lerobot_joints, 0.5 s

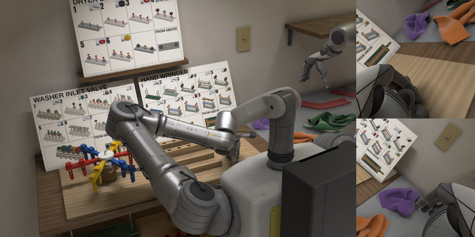R joints 154 118 -122 98 -82 85 -172, 460 -513 250, 0 0 -100, 100 0 0, 104, tips 9 -10 133, 25 112 135, 7 113 135, -11 113 131. L joints 104 32 -89 131 55 -67 95, 462 -137 30, 0 0 -100, -80 60 0, 37, tips 15 -26 133, 25 -78 135, 7 -79 135, -11 -81 131. Torso joints 539. Base. Camera -627 596 826, 82 -39 -42, -46 -89 -8
{"right_j1.pos": 154.5, "right_j2.pos": 117.8, "right_j3.pos": -122.3, "right_j4.pos": 97.6, "right_j5.pos": -81.9, "right_j6.pos": 84.6, "right_j7.pos": -172.2, "right_grip.pos": 100, "right_thumb_x.pos": 8.8, "right_thumb_y.pos": -9.9, "right_thumb_z.pos": 133.1, "right_index_x.pos": 24.9, "right_index_y.pos": 112.3, "right_index_z.pos": 134.9, "right_middle_x.pos": 6.5, "right_middle_y.pos": 112.7, "right_middle_z.pos": 135.3, "right_ring_x.pos": -11.4, "right_ring_y.pos": 113.1, "right_ring_z.pos": 131.3, "left_j1.pos": 104.2, "left_j2.pos": 32.1, "left_j3.pos": -89.4, "left_j4.pos": 130.7, "left_j5.pos": 55.3, "left_j6.pos": -67.4, "left_j7.pos": 95.5, "left_grip.pos": 36, "left_thumb_x.pos": 14.5, "left_thumb_y.pos": -25.5, "left_thumb_z.pos": 133.5, "left_index_x.pos": 25.1, "left_index_y.pos": -77.9, "left_index_z.pos": 135.1, "left_middle_x.pos": 6.6, "left_middle_y.pos": -79.3, "left_middle_z.pos": 134.8, "left_ring_x.pos": -11.0, "left_ring_y.pos": -81.4, "left_ring_z.pos": 131.4, "t1.pos": 539.2, "forward.pos": 0.0, "left.pos": 0.0, "turn_left.pos": 0.0}

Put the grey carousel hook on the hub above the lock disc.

{"right_j1.pos": 154.5, "right_j2.pos": 117.8, "right_j3.pos": -122.3, "right_j4.pos": 97.6, "right_j5.pos": -81.9, "right_j6.pos": 84.6, "right_j7.pos": -172.2, "right_grip.pos": 100, "right_thumb_x.pos": 8.8, "right_thumb_y.pos": -9.9, "right_thumb_z.pos": 133.1, "right_index_x.pos": 24.9, "right_index_y.pos": 112.2, "right_index_z.pos": 134.9, "right_middle_x.pos": 6.5, "right_middle_y.pos": 112.7, "right_middle_z.pos": 135.4, "right_ring_x.pos": -11.4, "right_ring_y.pos": 113.0, "right_ring_z.pos": 131.4, "left_j1.pos": 104.2, "left_j2.pos": 32.1, "left_j3.pos": -89.4, "left_j4.pos": 130.8, "left_j5.pos": 55.3, "left_j6.pos": -67.4, "left_j7.pos": 95.4, "left_grip.pos": 30, "left_thumb_x.pos": 14.8, "left_thumb_y.pos": -27.6, "left_thumb_z.pos": 134.2, "left_index_x.pos": 24.7, "left_index_y.pos": -73.3, "left_index_z.pos": 135.7, "left_middle_x.pos": 6.6, "left_middle_y.pos": -75.6, "left_middle_z.pos": 135.5, "left_ring_x.pos": -11.0, "left_ring_y.pos": -76.4, "left_ring_z.pos": 131.4, "t1.pos": 539.3, "forward.pos": 0.2, "left.pos": -0.1, "turn_left.pos": 0.0}
